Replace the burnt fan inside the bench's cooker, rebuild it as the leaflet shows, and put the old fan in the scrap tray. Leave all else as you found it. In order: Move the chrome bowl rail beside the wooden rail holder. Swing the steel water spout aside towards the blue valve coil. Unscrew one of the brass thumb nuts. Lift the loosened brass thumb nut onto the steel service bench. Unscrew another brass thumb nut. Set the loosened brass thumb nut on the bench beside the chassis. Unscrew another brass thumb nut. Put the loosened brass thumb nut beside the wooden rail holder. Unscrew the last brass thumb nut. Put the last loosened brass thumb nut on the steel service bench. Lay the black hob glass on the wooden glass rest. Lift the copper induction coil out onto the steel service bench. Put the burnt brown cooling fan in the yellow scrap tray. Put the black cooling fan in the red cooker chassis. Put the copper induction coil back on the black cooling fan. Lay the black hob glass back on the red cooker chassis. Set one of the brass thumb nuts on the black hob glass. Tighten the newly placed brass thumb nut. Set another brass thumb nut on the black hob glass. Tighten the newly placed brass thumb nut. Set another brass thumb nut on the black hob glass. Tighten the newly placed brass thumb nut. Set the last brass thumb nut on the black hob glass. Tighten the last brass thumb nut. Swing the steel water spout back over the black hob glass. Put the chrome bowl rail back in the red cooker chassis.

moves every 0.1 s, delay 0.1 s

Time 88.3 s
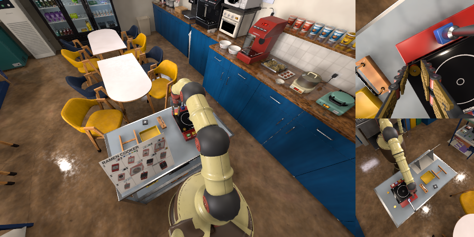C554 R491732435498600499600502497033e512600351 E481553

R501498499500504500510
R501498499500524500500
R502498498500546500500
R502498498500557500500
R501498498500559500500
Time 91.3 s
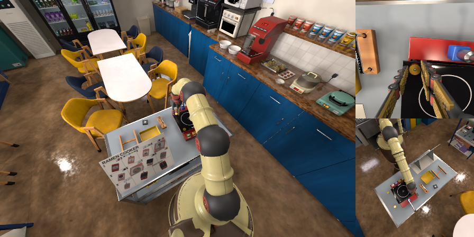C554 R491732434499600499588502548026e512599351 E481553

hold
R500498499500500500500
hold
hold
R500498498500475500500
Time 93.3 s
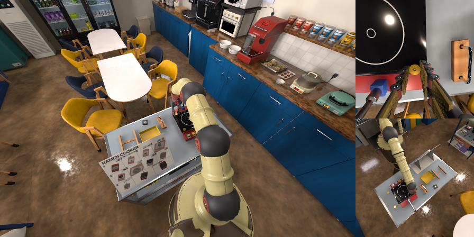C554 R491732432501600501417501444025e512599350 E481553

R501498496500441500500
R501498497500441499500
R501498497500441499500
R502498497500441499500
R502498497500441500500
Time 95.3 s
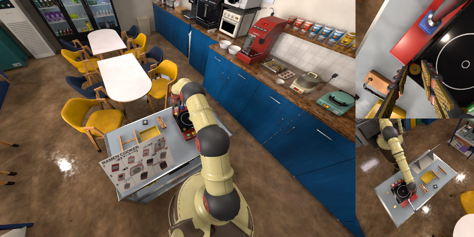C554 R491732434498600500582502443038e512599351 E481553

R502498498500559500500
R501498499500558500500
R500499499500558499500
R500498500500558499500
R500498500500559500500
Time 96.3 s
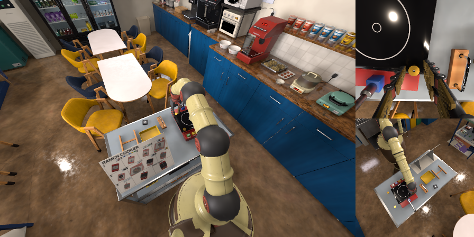C554 R491731432501600500405502469043e511599351 E481553

R501499499501559500500
R501498499501559500500
R501497499500558500500
R501498499500558500500
R501499499500559500500
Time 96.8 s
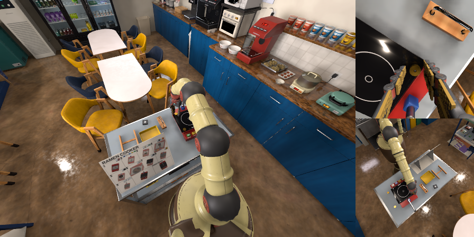C554 R490732433502600499430502571043e511599351 E481553

R500499499500559501500
R500498499500558501500
R501498499500558500500
R501498499500558500500
R501498499500558500472
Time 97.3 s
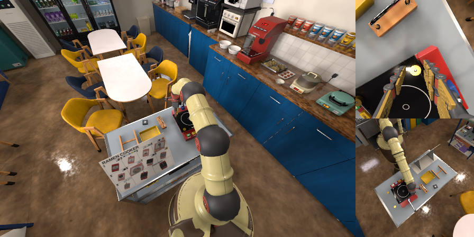C554 R490732434500600498532502595043e512599351 E481553

R501498499500558500500
R501498499500554500500
R500498499500534500500
R500498499500512499500
Re498511500
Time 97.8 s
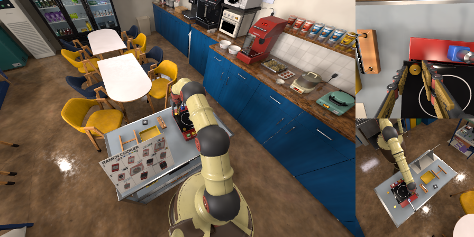C554 R490732434499600498588502548026e512599351 E481553

R501498499501500500500
hold
hold
R500498499500475500500
R500498498500450500500
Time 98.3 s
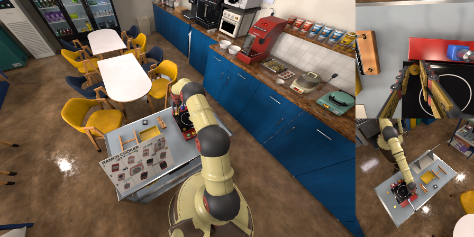C554 R490732434499600499580501560024e512599350 E481553

R500498498500442500500
R500498498500442500500
R500498498500441500500
R500498498500441500500
R500498498500442500500
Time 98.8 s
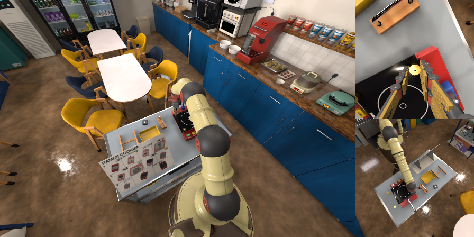C554 R490732433501600499483501598024e512599350 E481553

R499498498500442500500
R499498497500441500500
R499498497500441500500
R499498497500441500500
R499498496499441500500
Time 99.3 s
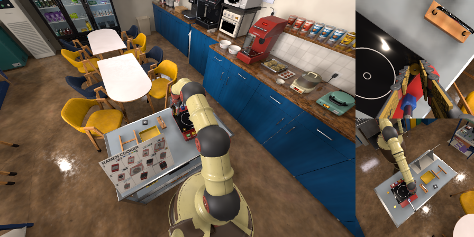C554 R490732433501600501404501529024e512599350 E481553

R499498496499441500500
R500498496499441500500
R500498496500442500500
R500498496500442499500
R500499496499441499500
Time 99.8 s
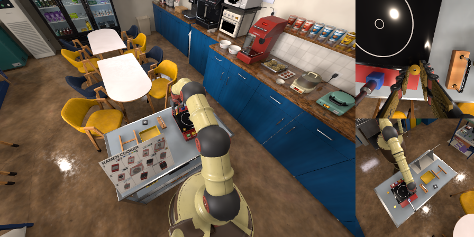C554 R491731432500600502431502427024e512598350 E481553

R500499496499441499500
R501499497500441500500
R501499497500441500500
R501499497500442499500
R501499497500442499500
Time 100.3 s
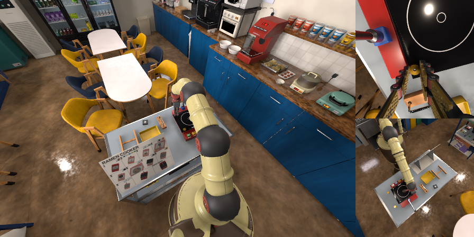C554 R491731434499600501535502406024e512599350 E481553

R501499498500441500500
R501499498500441500500
R501499498500441500500
R501499498500446500514
R500499498500466500509
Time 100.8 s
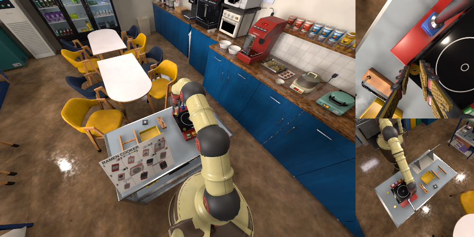C554 R491731434498600500599502487024e512599351 E481553

hold
hold
R501498499
R501497500500500500500
R501497500500504500500
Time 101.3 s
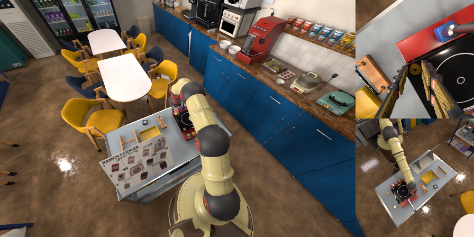C554 R491731434499600500600501498033e512599351 E481553

R501498499500524500500
R502499499500546500500
R501498499500556500500
R500498499500557500500
R500498499500557500500
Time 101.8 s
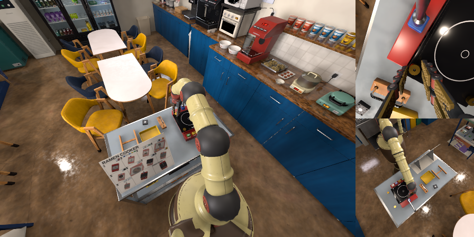C554 R491731434499600501569501427033e512599351 E481553

R501498499500558500500
R501498499500558500500
R501498499500558500500
R501498499500557500500
R501498499500557500500
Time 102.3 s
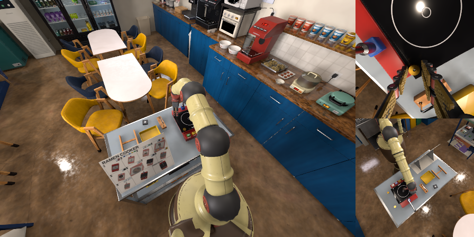C554 R491731433500600501467501406033e512599351 E481553

R500498499500558500500
R500499499500554500482
R500499499500533500500
R501498499500512500500
hold
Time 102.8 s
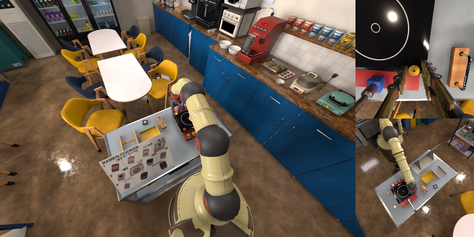C554 R491732432501600501412501453032e512599351 E481553

hold
hold
hold
hold
hold
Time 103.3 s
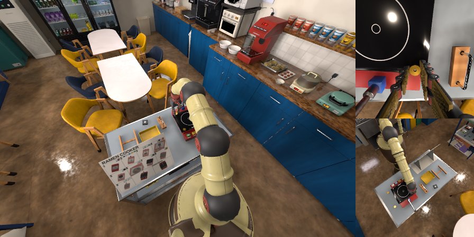C554 R491732432501600501412502453024e511599350 E481553

hold
R499498498500495500500
R499498498500475500500
R499498498500454500500
R500498497500444500500
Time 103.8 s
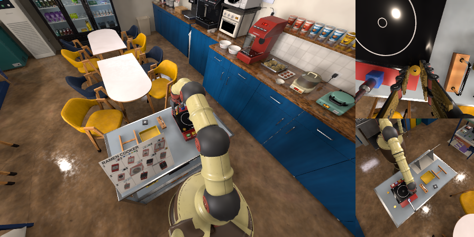C554 R491732433501600502434502425024e511599350 E481553

R500498497500442500500
R500498497500442500500
R501498497500441500500
R501497497500441500500
R501497497500441500500
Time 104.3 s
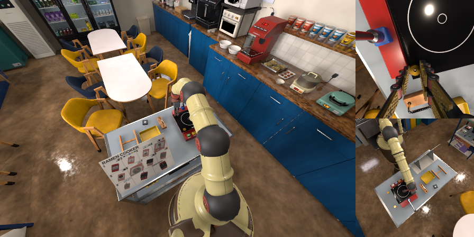C554 R492731433499600501536502407024e512598350 E481553

R501497497500442500500
R501497497500442500500
R500498497500441499500
R500498497500445499500
R500495496499466500500
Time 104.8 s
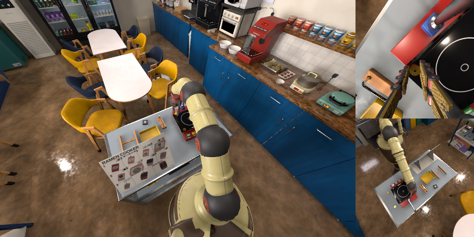C554 R491731434499600501599501487024e512598350 E481553

R500492496499488500500
hold
hold
hold
R499492498499503500500
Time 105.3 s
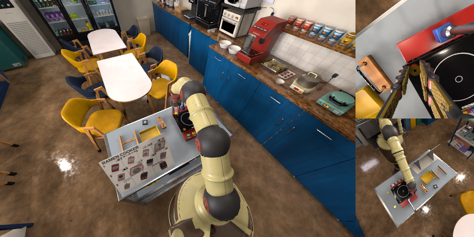C554 R491730434499600500600501497024e512597349 E481553

R497487499499508500500
R491490503500520501500
R485499508500532500500
R480506511500543500500
R478507514500549500500
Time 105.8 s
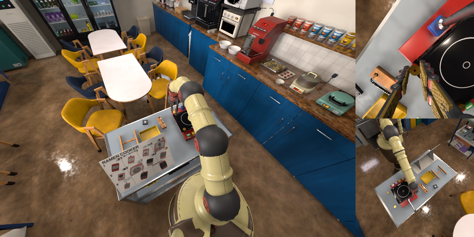C554 R485728438499600500588501452024e508600352 E481553

R477506514501552500500
R477505512501553500500
R477504511501553500500
R478504512501553501500
R480507511501553501500
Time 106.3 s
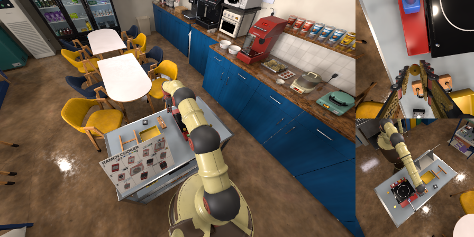C554 R472732444500600501507501400024e502613355 E481553

R481509510501552500500
R485512508500552500500
R490515506501551501500
R497521503501544501500
R501525501501535501500
